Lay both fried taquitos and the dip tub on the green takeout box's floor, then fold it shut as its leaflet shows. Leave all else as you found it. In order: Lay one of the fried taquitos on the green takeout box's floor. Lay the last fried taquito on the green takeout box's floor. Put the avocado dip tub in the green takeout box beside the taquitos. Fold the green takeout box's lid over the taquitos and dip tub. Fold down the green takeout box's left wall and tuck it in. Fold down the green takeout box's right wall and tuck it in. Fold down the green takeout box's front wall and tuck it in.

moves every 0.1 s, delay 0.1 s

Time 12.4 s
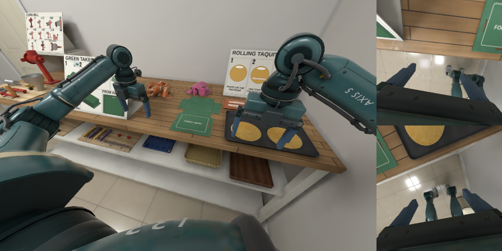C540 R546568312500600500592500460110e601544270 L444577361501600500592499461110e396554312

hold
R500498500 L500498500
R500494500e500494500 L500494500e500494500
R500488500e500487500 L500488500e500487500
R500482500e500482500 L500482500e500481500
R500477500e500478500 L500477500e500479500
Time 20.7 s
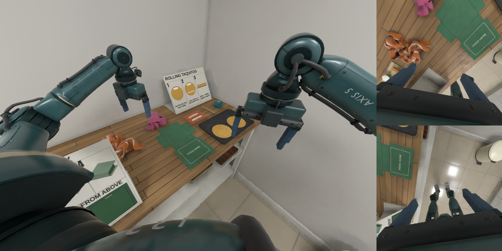C540 R546568312500600500592501460110e601544270 L444577361501600500592499461110e396554312

hold
L480490493500498500496e483487486
L459483485500495500482e468475471
L449492479500486500500e462474460
L450509478500477500480
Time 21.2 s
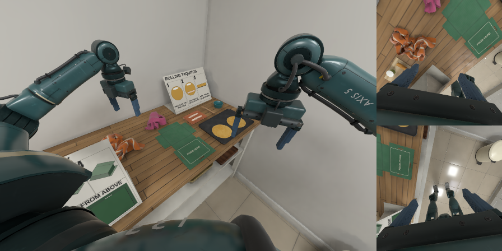C540 R546569312499600500592501460110e601544270 L433574357501600500594499466093e389550307

L451520479500472500500
L451522481500471500480
L448522483500471500500
L445522484500471500480
L446521485500471500500
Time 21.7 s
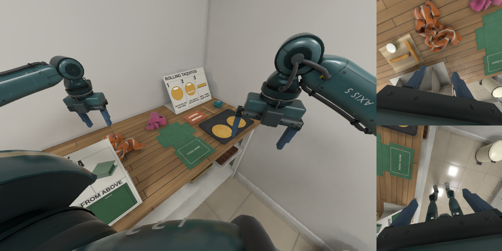C540 R546568312499600500592501460110e601544271 L403585347501600500598499522055e373534277

L448520485500472500491e495485471
L450521485500472500500
L452523485500473500500
L455525483500479500500
L459526481500487500500
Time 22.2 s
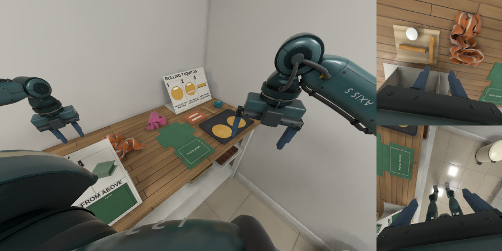C540 R546568312499600500592501460110e601544270 L376597339501600501576499565046e371527265

L466523482
L473518485
L485510492
L495503497
hold
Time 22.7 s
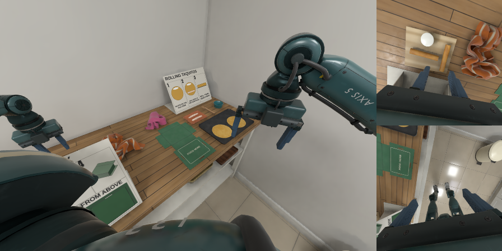C540 R546568312500600500592501460110e601544271 L365605333501600501573499568046e371526262

hold
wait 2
L497503498500508502500
L493507497499518503500
L491509499499524504500
L492510502499526504503
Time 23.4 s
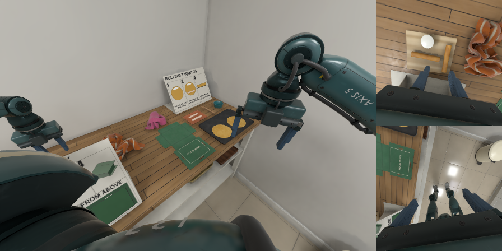C540 R546568312500600500592501460110e601544271 L363607332498600500583502555046e371526262

L493511500498528504500
L493512497497528505497
L493512495498527505500
L495512494497527504500
L497513493496528504500
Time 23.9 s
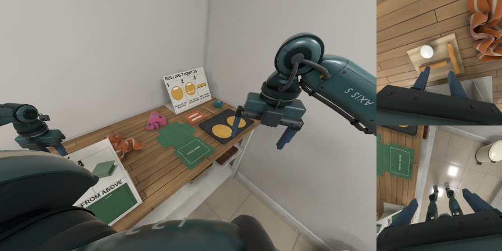C540 R546568312500600500592500460110e601544270 L359613331490599499599510508044e371526263

L498514492496528504500e499503498
L498513492496527504500
L498512492495527504503
L498514491494527505500
L498514491494527504495
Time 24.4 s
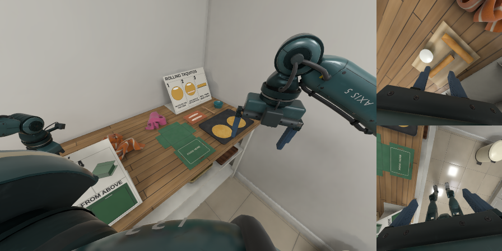C540 R546568312500600500592500460110e601544271 L358620326482598498589516458047e371527264

L498513491494527504500
L498513491494525504500
L498516489496517503500
L498518489498507501500
L499512493
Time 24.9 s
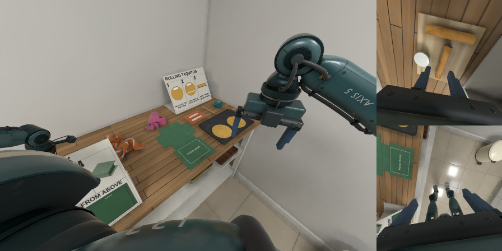C540 R546568312500600500592500460110e601544270 L357628321474597498564515425042e371527265

L500505497
L500501499500500500500
hold
L500501500
L498511500
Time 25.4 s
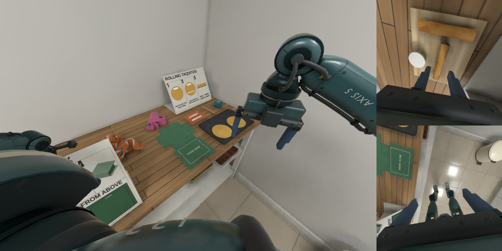C540 R546568312500600500592500460110e601544270 L357630320475597498564515424042e372527265

L496521499
L495524500
L496520500
L496516499
L496512499
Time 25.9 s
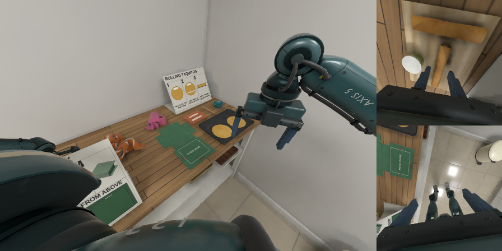C540 R546568312500600500592500460110e601544270 L355640319475597498564515424042e372531271

L498507499
hold
L500500500
L500500500500500500478
hold
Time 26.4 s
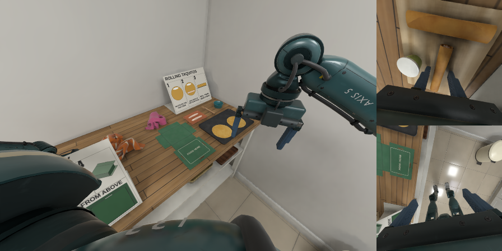C540 R546568312500600500592500460110e601544270 L354643319475597498564515424042e372532272

hold
hold
hold
hold
L500499500500500500495
L500494501
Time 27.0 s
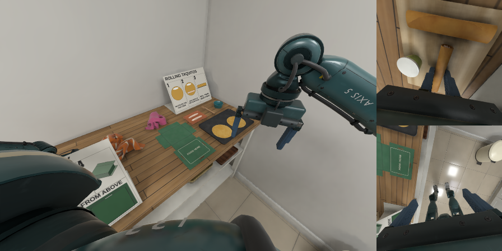C540 R546568312500600500592500460110e601544270 L354643319475597498564515424024e372532272

L501488501
L501483501
L501479501e499492487
L501476500e499491484
L500476499e499492484
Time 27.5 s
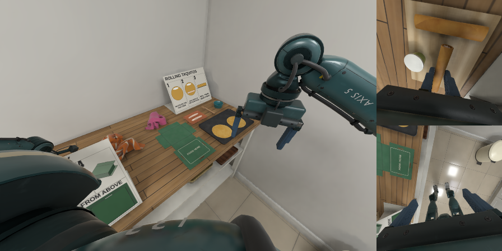C540 R546568312500600500592500460110e601544270 L355635320475597498564515424024e372528267

L500484499
hold
hold
hold
hold
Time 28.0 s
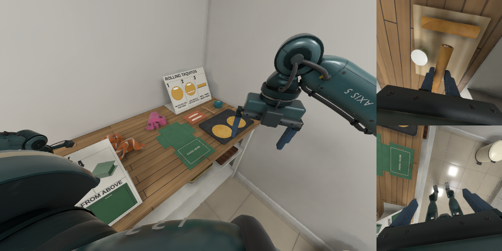C540 R546568312500600500592500460110e601544270 L355629319475597498564515424024e371527264

L514490519
L529481539
L536477550
L534477551
L532476549
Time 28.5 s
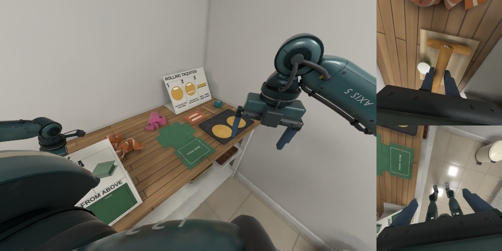C540 R546568312500600500592500460110e601544270 L366622335475597498564515424024e372532273

L531475547
L531474547
L530474546
L530474546
L530473547
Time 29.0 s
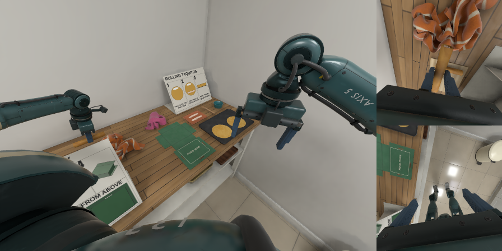C540 R546568312500600500592500460110e601544270 L383608360475597497564515424024e378544292

L530472547
L530472546e534509544
L534475544e539503543
L540477542501501501500
L548482538
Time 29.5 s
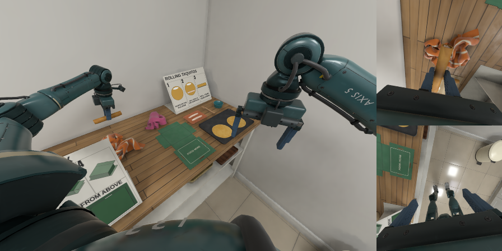C540 R546568312500600500592500460110e601544270 L400594384475597497564514424024e398549315

L553485534
L555492527
L556499521500501500500
L556504516
L557507512
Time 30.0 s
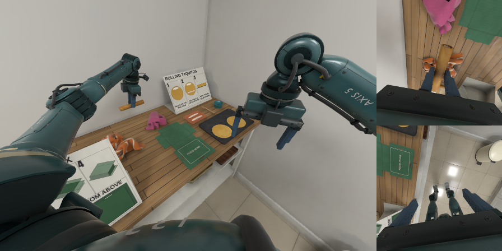C540 R546568312500600500592500460110e601544270 L425589398475597497563515424024e420548327

L559511505
L561515500
L562519498
L561522497
L559523493
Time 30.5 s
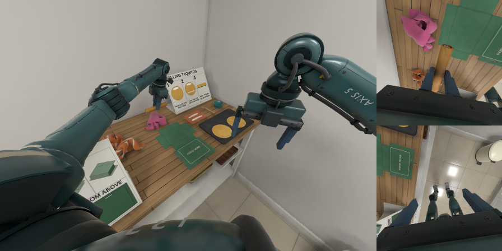C540 R546568312500600500592500460110e601544270 L460597400475597498563515423024e448550332

L556523487
L551528480e519514496
L545533475
L539537470
L535538467
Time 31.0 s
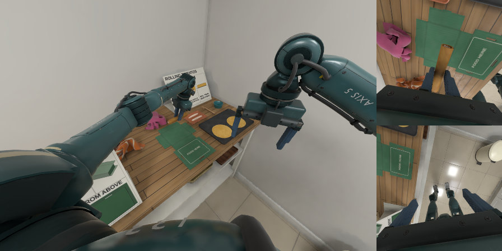C540 R546568312500600500592500460110e601544271 L485610392474597498563515424024e457556331

L529538468
L522536471
L514533479
L508527488
L503515495
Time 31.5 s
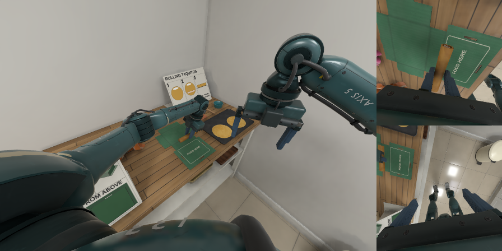C540 R546568312500600500592500460110e601544270 L499631376475597498563515424024e459571326

L501505499
hold
hold
hold
hold
L499510500
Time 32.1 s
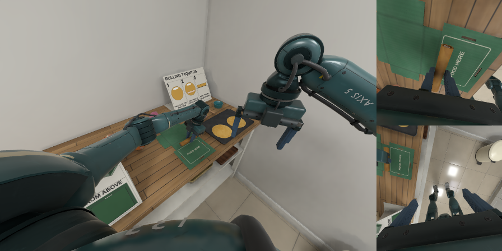C540 R546568312500600500592500460110e601544270 L500633376475597498563515423024e459571326

L498519500
L498521500
L498517501
L500514501
L500510501
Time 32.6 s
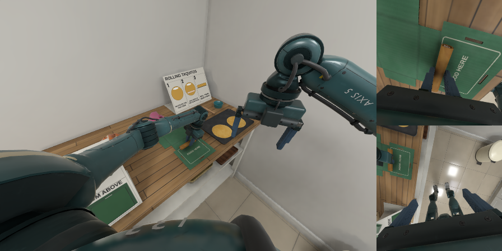C540 R546568312500600500592500460110e601544270 L499642376475597498563514423024e462574324

L500505501
hold
hold
L501500500500500500515
hold
hold
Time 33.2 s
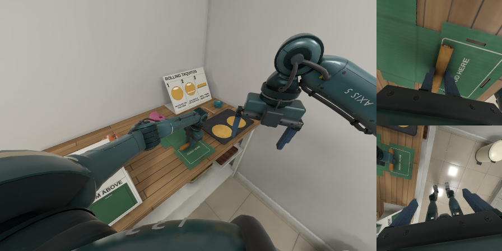C540 R546568312500600500592500460110e601544270 L499644376475597498563515423028e463575324

hold
L499497500
L500482501
L499465502
L496450507e485479511
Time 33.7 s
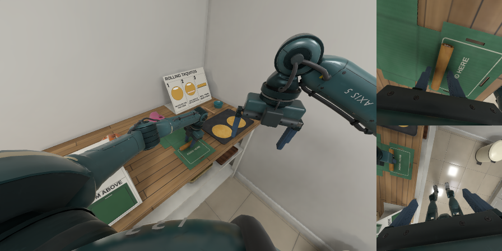C540 R546568312500600500592500460110e601544270 L499641376475597498563515423039e462574324

L490443512e486473512
L481441519e488470512
L473445524
L464452526
L458457525500500500504
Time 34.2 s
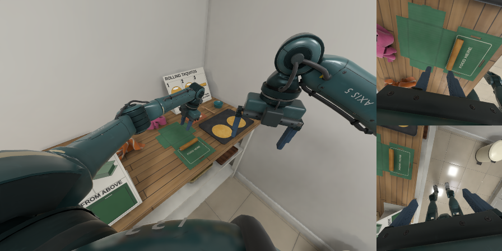C540 R546568312500600500592501460110e601544270 L490610386475597498563515423039e453558331

L451464523
L446470521
L443475519
L443478517
L441481516500498500500
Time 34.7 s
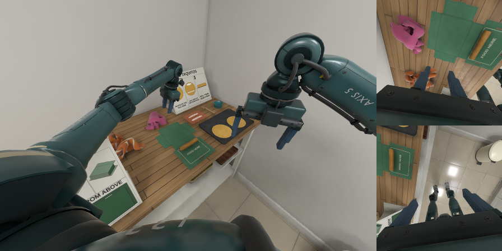C540 R546568312500600500592501460110e601544270 L463593397475597498563514423043e440549332

L439482515501495499500
L438485511502486497500
L438488506504477496500
L439492498504473495500
L440496490503472495504
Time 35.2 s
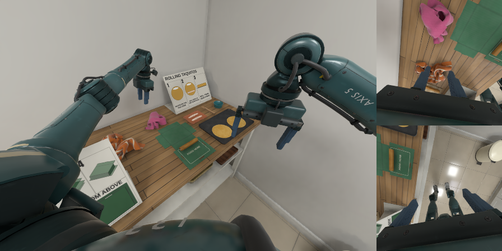C540 R546568312500600500592501460110e601544270 L430585403481598496580513442043e429543331

L443502480502472495500e451505484
L446507471501472495500e443512476
L450513464500472495500e442515470
L455516460500471495500
L460518455499471495500
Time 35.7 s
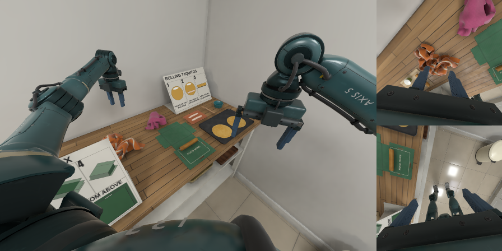C540 R546568312500600500592501460110e601544270 L402588389494599492599506490047e401548318

L464520451498472495500
L467522450498472496503
L469524449497472496500
L472527448496472496496
L474531448495472496500
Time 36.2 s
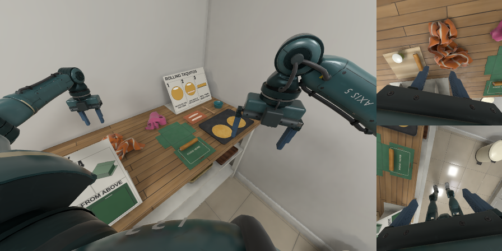C540 R546568312499600500592501460110e601544270 L383599363506599488591499540050e379544292

L476536450495475496500e484473465
L477541456496479497500
L481545466498488498500
L486546475
L492539485
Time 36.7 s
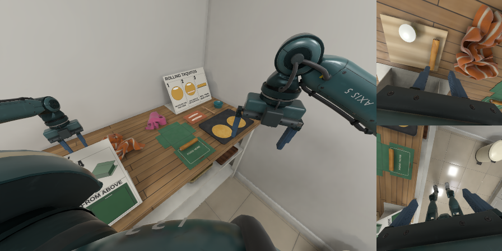C540 R546568312499600500592501460110e601544271 L372618342515598486572499569045e374536281

L496530492
L499516497
L500506499
hold
hold
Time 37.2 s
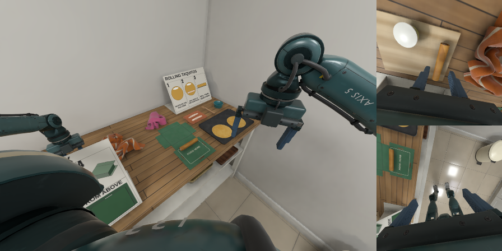C540 R546568312500600500592501460110e601544270 L370631338515598486572499569045e375538283

L501510498
L503521496499500500500
L503524496
L502521498
L502517498
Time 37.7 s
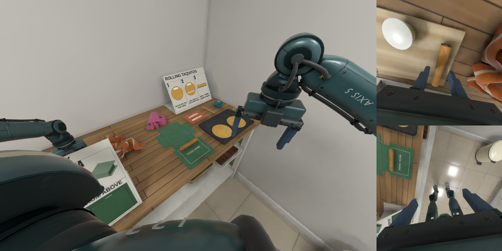C540 R546568312500600500592500460110e601544270 L371640336515598485572500569045e376542286

L502513498
L501507499
hold
hold
L500500500500500500475
hold
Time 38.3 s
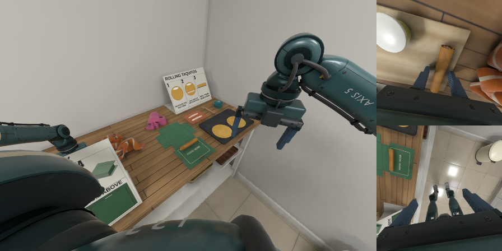C540 R546568312500600500592500460110e601544270 L371643336515598485572500569045e376543287

hold
hold
hold
hold
L500499500500500500495
L501494499
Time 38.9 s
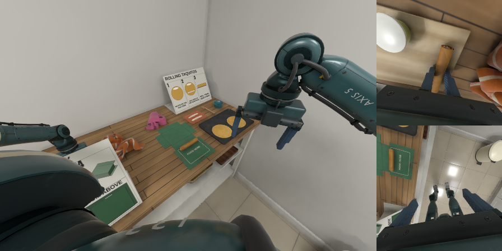C540 R546568312500600500592500460110e601544270 L371643336515598485572499569024e376543287

L501487499
L501482500
L502481501
L501478501
L501477501
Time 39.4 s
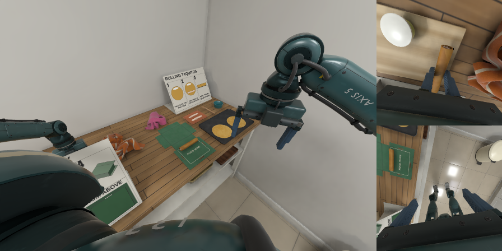C540 R546568312500600500592500460110e601544270 L372636336515598485572500569024e375538283

L500484500
L500495500
hold
hold
L517482507
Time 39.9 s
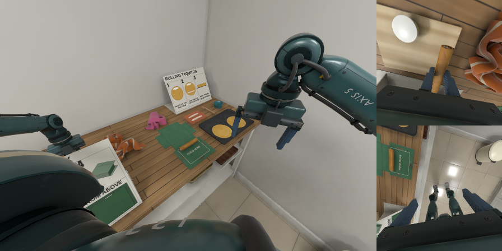C540 R546568312500600500592500460110e601544270 L372630336515598485572499569024e374537282

L534463515500501500500
L543456518502511501500
L544458517503521501500
L543461518503527501500
L542462519502529500500
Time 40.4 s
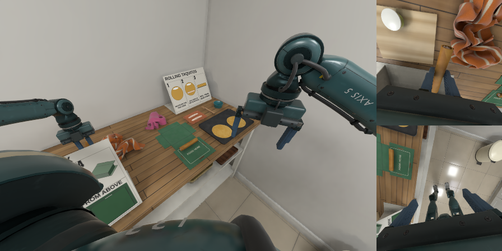C540 R546568312500600500592500460110e601544271 L390612344511598486585499553024e374535282

L544463521502530500500
L546465523502530501500
L547466526501529501500
L547467527500529501500e528529545
L549468525500530501500e534521546
